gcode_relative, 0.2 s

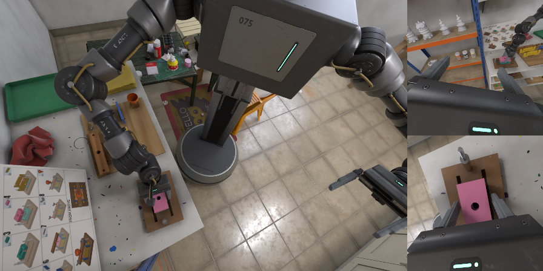R 562 -155 62, 31 25 -92, 61 -79 0, 72. L 463 329 452, 65 -71 -28, -75 -53 -39, 110. Camera 625 -62 862, -45 -1 -89, -30 94 14

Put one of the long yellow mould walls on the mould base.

T1 G91 G1 X-0.7 Y-0.2 Z12.3 A0.0 B0.0 C0.0 S68.6
